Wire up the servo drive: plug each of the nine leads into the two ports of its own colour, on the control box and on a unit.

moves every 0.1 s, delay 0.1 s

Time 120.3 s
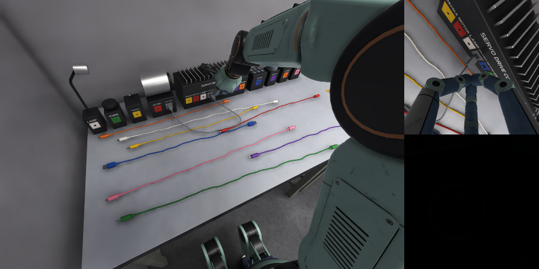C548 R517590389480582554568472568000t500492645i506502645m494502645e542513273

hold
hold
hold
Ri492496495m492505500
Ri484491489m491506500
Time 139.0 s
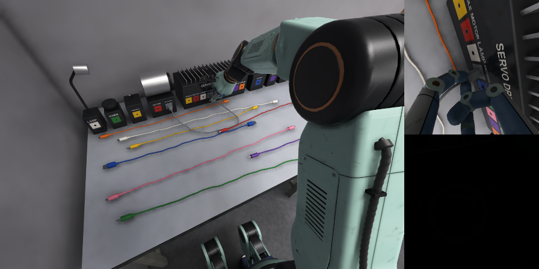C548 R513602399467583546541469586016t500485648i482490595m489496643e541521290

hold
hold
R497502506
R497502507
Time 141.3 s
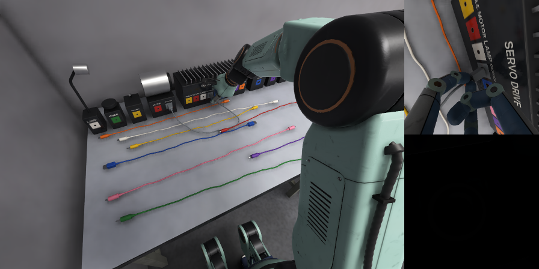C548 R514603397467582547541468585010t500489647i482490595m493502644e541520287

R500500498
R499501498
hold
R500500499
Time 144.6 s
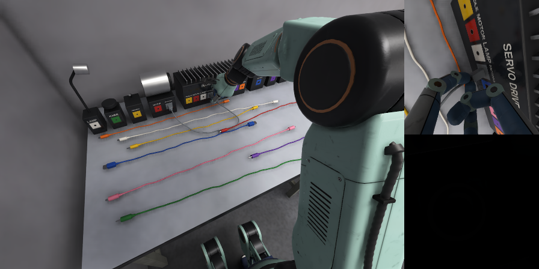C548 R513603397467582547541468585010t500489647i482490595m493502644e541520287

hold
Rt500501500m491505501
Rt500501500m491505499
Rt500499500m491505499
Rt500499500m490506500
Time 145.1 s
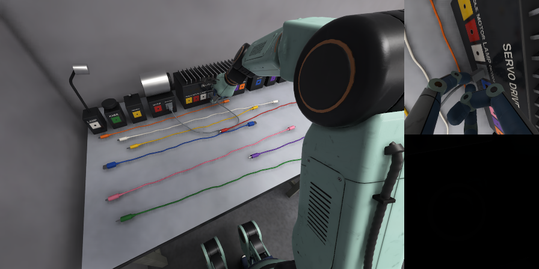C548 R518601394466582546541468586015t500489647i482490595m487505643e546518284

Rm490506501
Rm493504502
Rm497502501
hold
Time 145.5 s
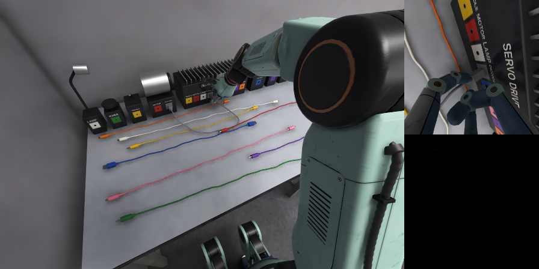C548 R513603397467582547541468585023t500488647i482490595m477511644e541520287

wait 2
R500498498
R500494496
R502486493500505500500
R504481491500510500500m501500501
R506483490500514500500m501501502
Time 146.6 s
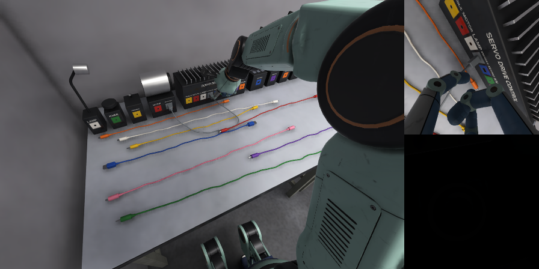C548 R517594392480582554562468571023t500488647i482490595m478512646e541515277

R517502501500518499500
R519502503500519499500
R519502504500518500500
R521503504500518500500
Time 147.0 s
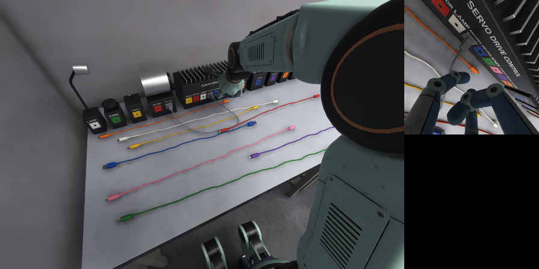C548 R525595392496582557579468552022t500488647i482490595m478512646e541514276

R522503503500519500500
R520503503500519500500
R520503504500518500500
R518503502500518499500
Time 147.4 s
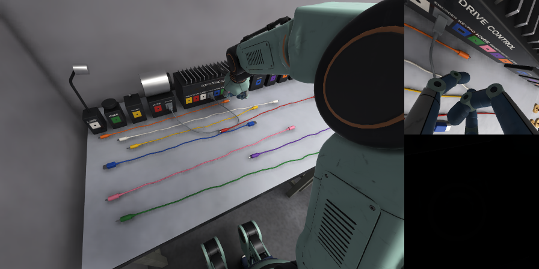C548 R535596394511582556591469528022t500488647i482490595m478512646e541515278

R517504500500518499500
R516506500500518500500
R517507499500519500500
R516508499500519499500
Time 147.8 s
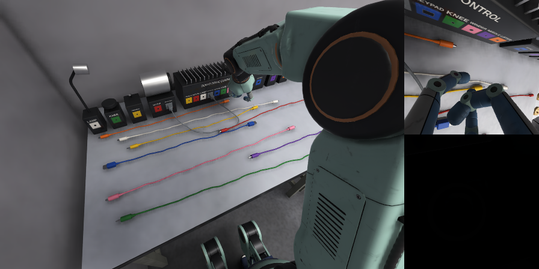C548 R547596391525582551595468504022t500488647i482490595m478512646e545515279

R514510500500518499500
R514511501500517500500
R514510501500517500500
R512508500500515499500
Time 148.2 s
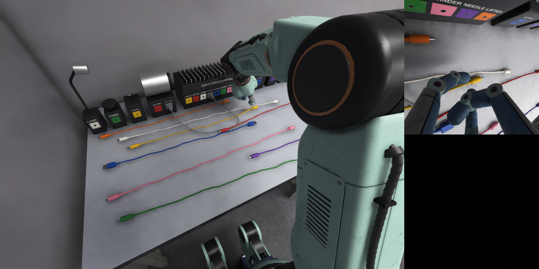C548 R550602394539582542592468477022t500488647i482490595m478512646e539520287

R508507499500511499500
R506506499500507500500
R504503500500504500500
R502501500500502500500
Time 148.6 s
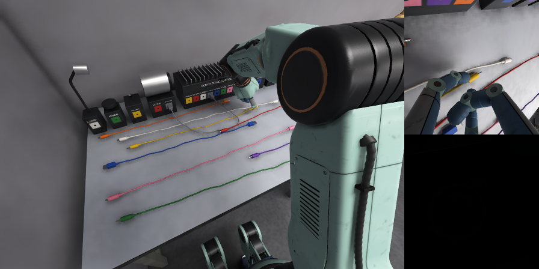C548 R554605393546582535586468461022t500488647i482490595m478512646e539523292

hold
hold
R501500500500501500500
R503501499500502500500
R505503499499504499500
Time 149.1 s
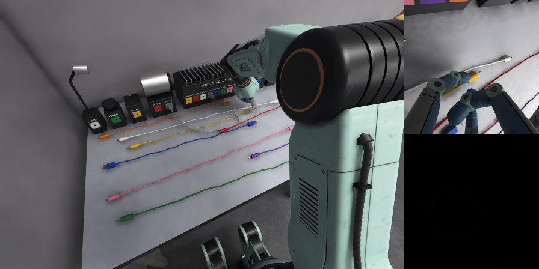C548 R555605393547582533585468459022t500488647i482490595m478512646e539523292

R507506500498506499500
R507509501498506499500
R506510501499505499500
R504510501
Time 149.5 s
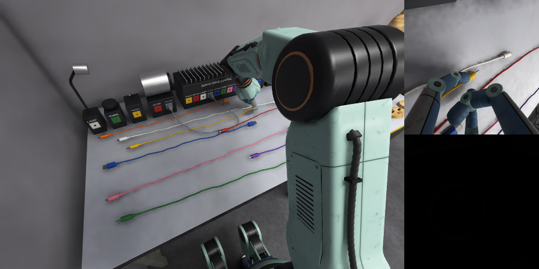C548 R558608393550582528582466454022t500488647i482490595m478512646e538525295

R502508502500501499500
R501506501
R500504500
hold
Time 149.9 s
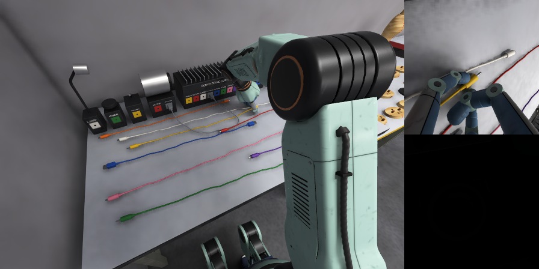C548 R559611394552581526580465451022t500488647i482490595m478512646e538527298

R500500500
hold
hold
Rm511494500
Rm514492497
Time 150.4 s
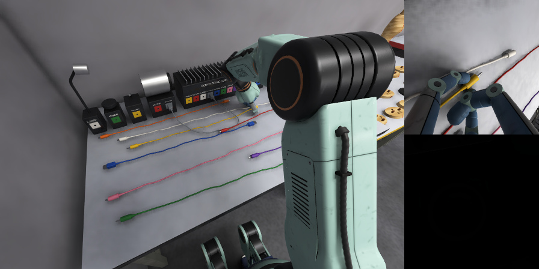C548 R559612394552581526580465451022t500488647i482490595m479512646e538527298

Rm515492495
Rt500501500m516490492
Rm516489489
Rm515487488
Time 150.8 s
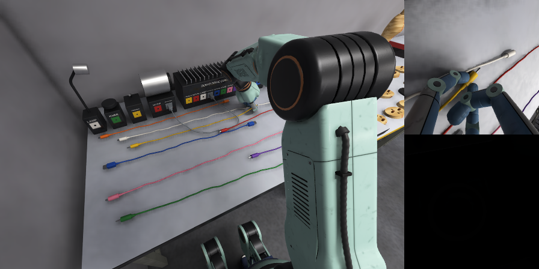C548 R559612394552581526580465451014t500487647i482490595m492507644e538527298

Rm513486488
Rm507488492
Rm504495496
hold
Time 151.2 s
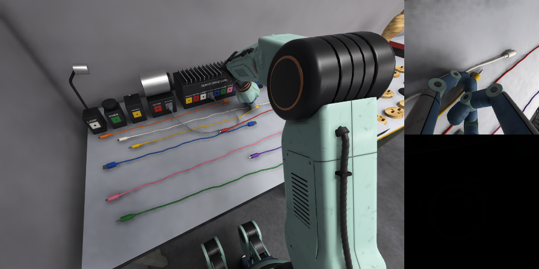C548 R559612393552581526580465451010t500488647i482490595m505496634e538527298

hold
hold
R500498500
R500495500
R500493500
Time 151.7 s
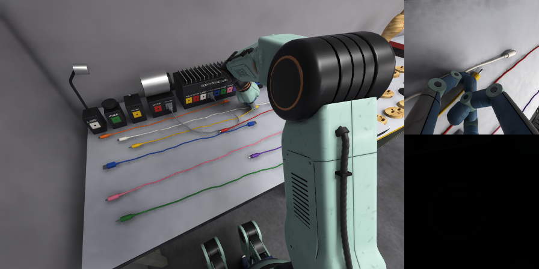C548 R559612394552581526580465451011t500489647i482490595m507494632e538527298

R500493501
R500494501
R500495500
hold
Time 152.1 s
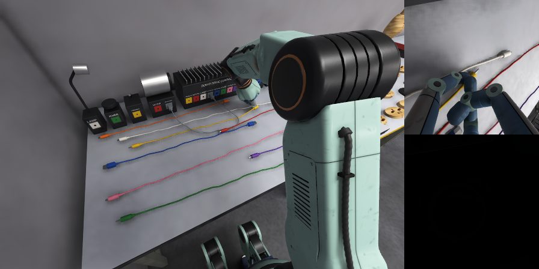C548 R559609394552582526580465451012t500489647i482490595m507494632e538527297

hold
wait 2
Rm495504505
hold
Rm495504505
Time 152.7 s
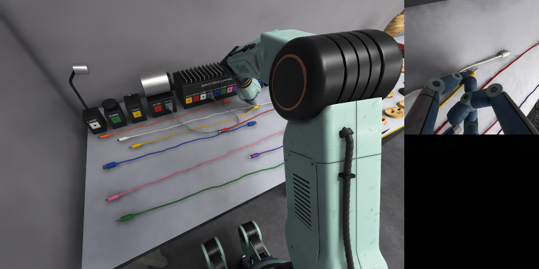C548 R559608394552581526580465451011t500488647i482490595m506495634e538526297

Rm495504504
Rm495503504
Rm494503504
Rm494503504
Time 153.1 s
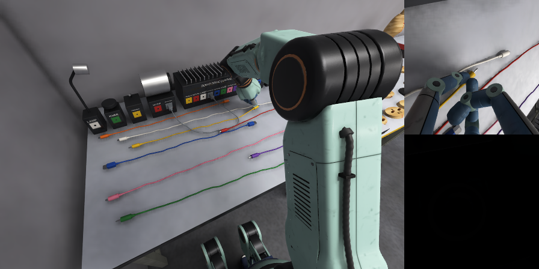C548 R559608394552581526580465451008t500488647i482490595m503499637e538526297

Rm494503504
Rm494502504
Rm494502503
Rm495502503
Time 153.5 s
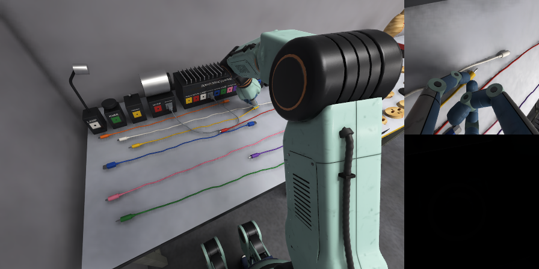C548 R559608394552581526580465451008t500489647i482490595m497502641e538526297

Rm495503502
Rm495503502
hold
Rm496502501
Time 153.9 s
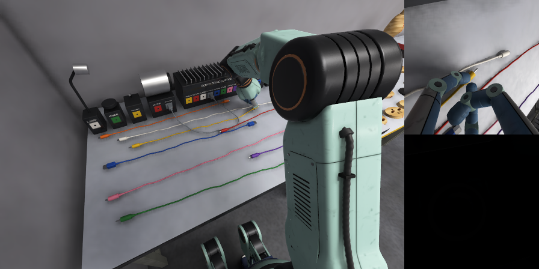C548 R559608394552581526580465451012t500489647i482490595m491505644e538526297

Rm496502501
Rm496503501
Rm495503501
Rm495503501
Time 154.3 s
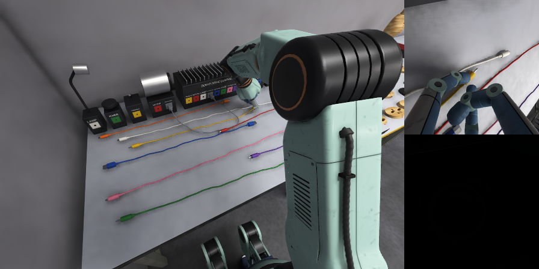C548 R559608394552581526580465451016t500489647i482490595m486508645e538526297

R501500500500499500500m495503501
R502500500500497500500m495503501
R502501500499495500500m496502501
R502501500499493501500
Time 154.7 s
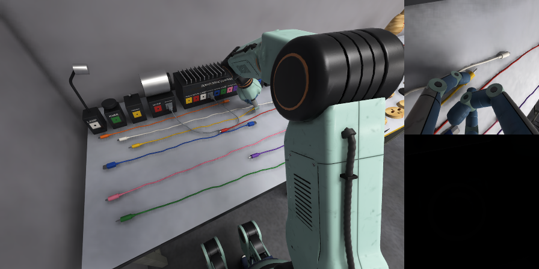C548 R559608394551582528581465454020t500489647i482490595m481511646e539526296

R502501501500492501500
R502500501500492500500
R501500500500494500500
R501501499500497500500
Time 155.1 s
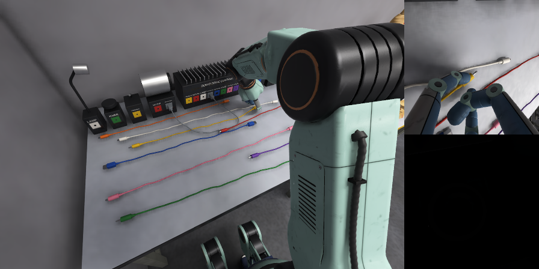C548 R560608394547582533586465464021t500489647i482490595m479512646e540524294

R501502500500498500500
R501503501
R500504500
R500506500
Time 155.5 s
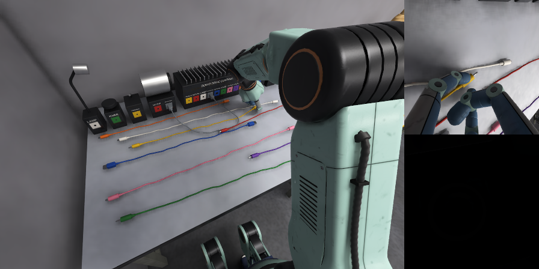C548 R560609394546582534587465466021t500489647i482490595m479512646e540524293

R500506500
R500506500
R500505500
R500503500
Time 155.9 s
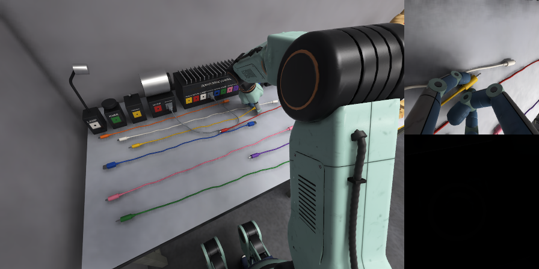C548 R560612394546582534587465466021t500489647i482490595m479512646e540524294

Rm498500501
Rm497500501
Rm495499502
Rm494498502
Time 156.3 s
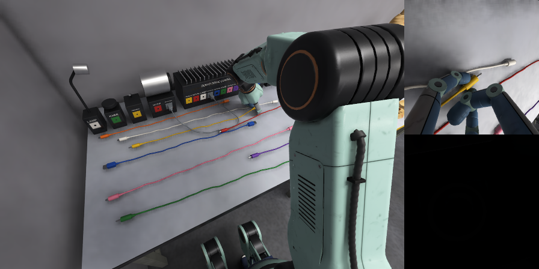C548 R560612394546582534587465466021t500489647i482490595m480513646e540525294

Rm501496501
Rm501495501
hold
hold
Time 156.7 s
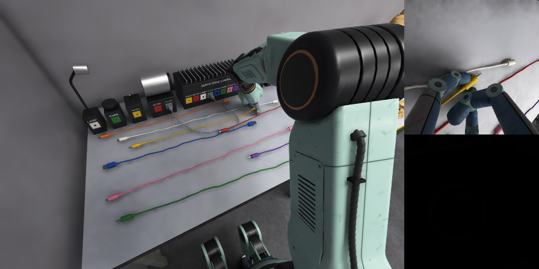C548 R560612394546582534587465466019t500489647i482490595m482511647e540525294

Rm499497500
hold
Rm499496500
hold
